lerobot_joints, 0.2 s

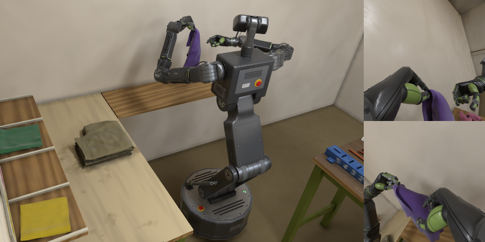R joints 71 63 -74 109 143 -19 14, 490 -92 367, -15 96 -23, 98 18 11, 16, tips 15 25 124, 15 68 125, 7 44 74, -10 40 66, -22 39 59. L joints 60 25 -24 103 73 -61 16, 538 26 472, 19 -73 -66, -64 42 -65, 0, tips 15 -38 126, 16 -53 126, 6 -45 62, -10 -43 56, -22 -42 51. Torso joints 472. Base. Camera -1270 1175 1272, 68 -43 -59, -47 -88 9
{"right_j1.pos": 70.9, "right_j2.pos": 63.0, "right_j3.pos": -73.9, "right_j4.pos": 109.4, "right_j5.pos": 143.3, "right_j6.pos": -18.7, "right_j7.pos": 14.3, "right_grip.pos": 17, "right_thumb_x.pos": 15.0, "right_thumb_y.pos": 25.3, "right_thumb_z.pos": 124.1, "right_index_x.pos": 15.3, "right_index_y.pos": 68.5, "right_index_z.pos": 125.4, "right_middle_x.pos": 6.6, "right_middle_y.pos": 43.8, "right_middle_z.pos": 73.8, "right_ring_x.pos": -9.7, "right_ring_y.pos": 40.5, "right_ring_z.pos": 66.0, "right_little_x.pos": -21.6, "right_little_y.pos": 39.3, "right_little_z.pos": 59.0, "left_j1.pos": 60.3, "left_j2.pos": 24.6, "left_j3.pos": -23.5, "left_j4.pos": 102.6, "left_j5.pos": 73.4, "left_j6.pos": -61.0, "left_j7.pos": 15.8, "left_grip.pos": 0, "left_thumb_x.pos": 14.9, "left_thumb_y.pos": -38.2, "left_thumb_z.pos": 125.5, "left_index_x.pos": 16.4, "left_index_y.pos": -52.6, "left_index_z.pos": 125.9, "left_middle_x.pos": 6.4, "left_middle_y.pos": -44.9, "left_middle_z.pos": 62.5, "left_ring_x.pos": -10.1, "left_ring_y.pos": -43.4, "left_ring_z.pos": 55.7, "left_little_x.pos": -21.7, "left_little_y.pos": -41.6, "left_little_z.pos": 50.6, "t1.pos": 471.9, "forward.pos": 0.0, "left.pos": 0.0, "turn_left.pos": 0.0}

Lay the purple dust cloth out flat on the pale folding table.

{"right_j1.pos": 68.4, "right_j2.pos": 60.1, "right_j3.pos": -69.9, "right_j4.pos": 107.8, "right_j5.pos": 142.3, "right_j6.pos": -20.8, "right_j7.pos": 16.8, "right_grip.pos": 17, "right_thumb_x.pos": 15.1, "right_thumb_y.pos": 25.0, "right_thumb_z.pos": 124.1, "right_index_x.pos": 15.3, "right_index_y.pos": 68.6, "right_index_z.pos": 125.4, "right_middle_x.pos": 6.5, "right_middle_y.pos": 43.8, "right_middle_z.pos": 73.9, "right_ring_x.pos": -9.8, "right_ring_y.pos": 40.6, "right_ring_z.pos": 66.0, "right_little_x.pos": -21.5, "right_little_y.pos": 39.3, "right_little_z.pos": 59.1, "left_j1.pos": 61.8, "left_j2.pos": 23.6, "left_j3.pos": -22.8, "left_j4.pos": 97.3, "left_j5.pos": 81.4, "left_j6.pos": -62.7, "left_j7.pos": 7.9, "left_grip.pos": 0, "left_thumb_x.pos": 15.9, "left_thumb_y.pos": -53.2, "left_thumb_z.pos": 120.7, "left_index_x.pos": 18.9, "left_index_y.pos": -38.0, "left_index_z.pos": 120.4, "left_middle_x.pos": 6.4, "left_middle_y.pos": -44.9, "left_middle_z.pos": 62.8, "left_ring_x.pos": -10.4, "left_ring_y.pos": -43.0, "left_ring_z.pos": 55.8, "left_little_x.pos": -21.3, "left_little_y.pos": -41.5, "left_little_z.pos": 50.9, "t1.pos": 470.0, "forward.pos": 0.0, "left.pos": 0.0, "turn_left.pos": 0.0}
